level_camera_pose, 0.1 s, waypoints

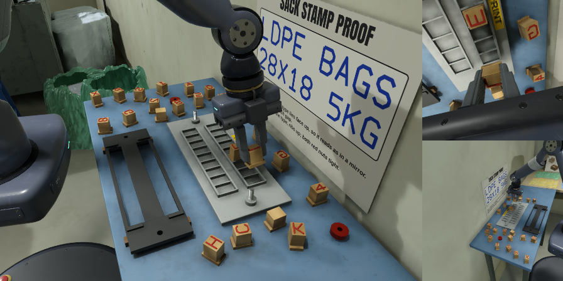R 76 376 483, 17 98 -13, 92 -11 38, 25. Camera 460, 0 59 81, 100 1 0
R519594371517598487592489538025

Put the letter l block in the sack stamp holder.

R519596371517598487592489538014
